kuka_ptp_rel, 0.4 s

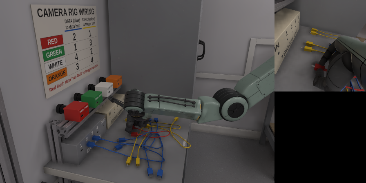R joints -38 44 56 -44 -106 123, 694 278 9, 36 -2 -93, 3 -100 4, 1, tips 22 40 128, 25 68 131, 8 52 77, -13 50 69. Torso joints 544. Camera 196 963 512, 53 -77 -36, -83 -56 0

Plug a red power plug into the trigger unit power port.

PTP_REL {A1 2.47, A2 1.63, A3 4.91, A4 4.20, A5 0.85, A6 -7.60}
GRIP(0.0)
